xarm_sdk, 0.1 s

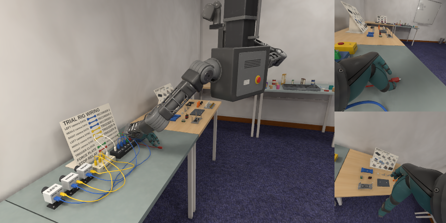R 399 -352 553, 0 0 -100, 100 0 0, 96, tips 15 -12 123, 21 106 124, 4 106 125, -13 107 122. L 393 311 35, -51 -39 -77, -57 82 -4, 15, tips 15 -26 124, 15 -68 125, 7 -44 74, -10 -40 66. Base. Camera -694 1004 681, 77 -56 -30, -60 -80 -4
right.set_servo_cartesian([399.1, -352.4, 552.5, -180.0, 0.0, 90.0])
right.set_gripper_position(850)
right.move_thumb(14.9, -12.1, 123.1)
right.move_index(21.1, 105.7, 124.2)
right.move_middle(3.9, 106.3, 125.3)
right.move_ring(-12.5, 106.7, 121.6)
left.set_servo_cartesian([392.8, 310.6, 35.0, -177.4, -40.0, -147.3])
left.set_gripper_position(134)
left.move_thumb(15.4, -25.8, 123.8)
left.move_index(15.2, -68.0, 125.2)
left.move_middle(6.6, -43.9, 74.1)
left.move_ring(-9.9, -40.2, 65.8)
base.move(0.0, 0.0, 0.0)

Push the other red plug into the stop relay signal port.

left.set_servo_cartesian([384.8, 305.1, 18.6, -177.3, -40.0, -147.7])
left.set_gripper_position(132)
left.move_thumb(15.3, -25.1, 123.8)
left.move_index(15.1, -67.7, 125.0)
left.move_middle(6.2, -43.1, 73.5)
left.move_ring(-9.9, -40.0, 65.1)
